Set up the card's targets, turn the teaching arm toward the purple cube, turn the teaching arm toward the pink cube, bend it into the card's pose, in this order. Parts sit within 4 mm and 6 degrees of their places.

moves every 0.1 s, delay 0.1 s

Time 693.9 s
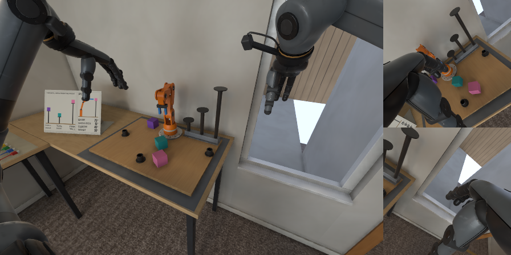C531 R553544352500600499549501587096t517487622i529606624m506607625r482607621e591522261 L437532361501600502452502412096t517513622i529394623m506393625r482393621e392559296 E529531

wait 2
Lr501511502
Lr504542495
Lr505563468
Lr504551450
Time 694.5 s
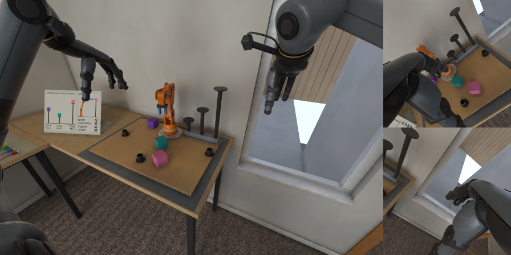C531 R553544352500600499549501587096t517487622i529606624m506607625r482607621e591522261 L437532361501600502452502412096t517513622i529394623m506393625r485423620e392559296 E529531

Lr501524457
hold
Lr500501493
Lr500499495
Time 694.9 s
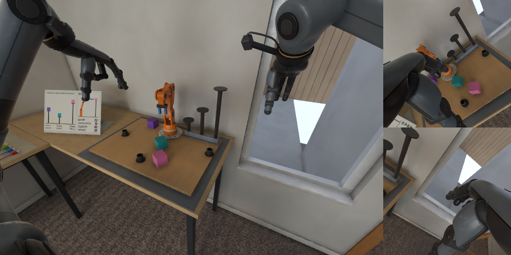C531 R553544352500600499549501587096t517487622i529606624m506607625r482607621e591522261 L437532361501600502452502412096t517513622i529394623m506393625r487461571e392559296 E529531

Lr500499496
Rr501490501
Rr504458495
Rr505437468
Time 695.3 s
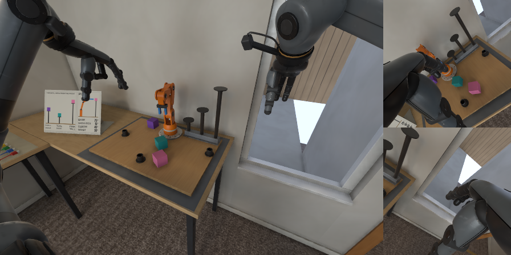C531 R553544352500600499549501587096t517487622i529606624m506607625r483600622e591522261 L437532361501600502452502412096t517513622i529394623m506393625r487460567e392559296 E529531

Rr504449449
Rr501477454
hold
Rr500500492
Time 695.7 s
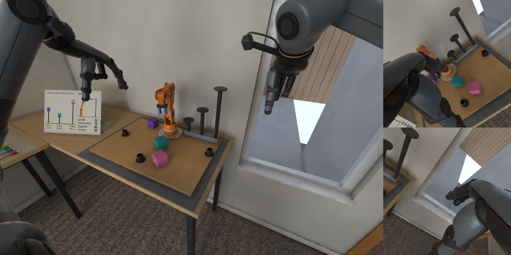C531 R553544352500600499549501587096t517487622i529606624m506607625r487540571e591522261 L437532361501600502452502412096t517513622i529394623m506393625r487460567e392559296 E529531

hold
B500500502
B500500508
B500500516
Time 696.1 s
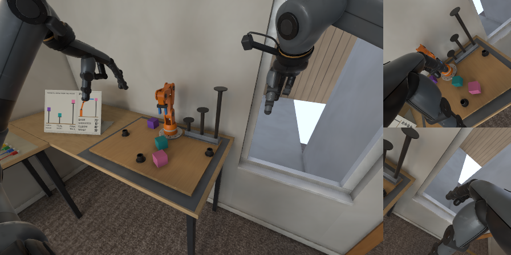C531 R553544352500600499549501587096t517487622i529606624m506607625r487540567e591522261 L437532361501600502452502412096t517513622i529394623m506393625r487460567e392559297 E529531

B500500524
R498500500 L498500500 B500500531
B500500539
L499500499 B500500545
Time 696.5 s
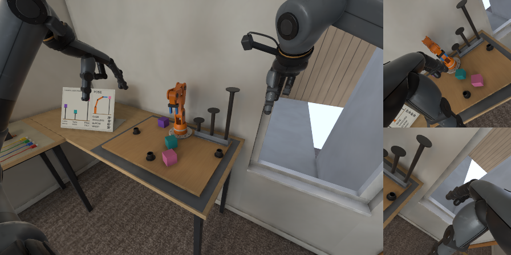C531 R553544352500600499549501587096t517487622i529606624m506607625r487540567e592522260 L437532361500600502452502412096t517513622i529394623m506393625r487460567e393559298 E529531

R499499500 L499500499 B500500551
B500500556
B500500562
R499500500 L499500499 B500500567
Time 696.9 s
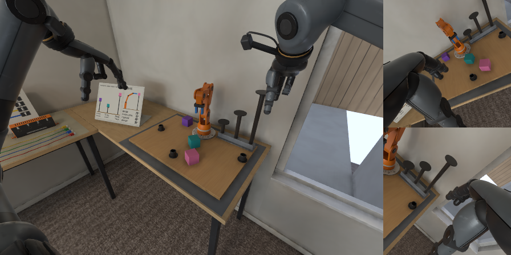C531 R553544352500600499549501587096t517487622i529606624m506607625r487540567e592522259 L436532360500600502452502412096t517513622i529394623m506393625r487460567e394559299 E529531

B500500571
B500500575
B500500578
B500500581
